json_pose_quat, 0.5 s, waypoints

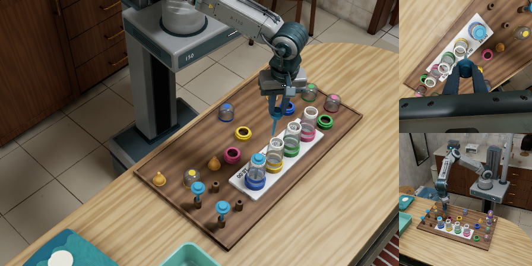R 612 -134 283, 0 0 -100, -56 -83 0, 21. Base. Camera 1181 -906 1260, -49 43 -76, 65 76 1
{"arm": {"position": [0.612, -0.134, 0.283], "rotation": [0.000, -0.956, 0.294, -0.001], "gripper": 0.021}, "base": [0.000, 0.000, 0.000]}

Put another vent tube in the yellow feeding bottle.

{"arm": {"position": [0.618, -0.115, 0.187], "rotation": [-0.002, -0.956, 0.293, -0.005], "gripper": 0.012}}
